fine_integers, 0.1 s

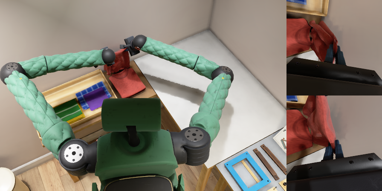R 908 15 216, 52 44 -73, 68 30 67, 8. L 854 132 216, 68 9 -73, 68 30 67, 8. Base. Camera -453 -24 1620, 57 -2 -82, -9 -100 -4
90801,1490,21583,13978,23319,10162,766,85430,13236,21648,14429,20502,6687,843,0,0,0

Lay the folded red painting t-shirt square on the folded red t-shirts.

89568,857,20748,13965,23331,10158,531,84156,12716,20814,14413,20504,6690,724,-1,3,1
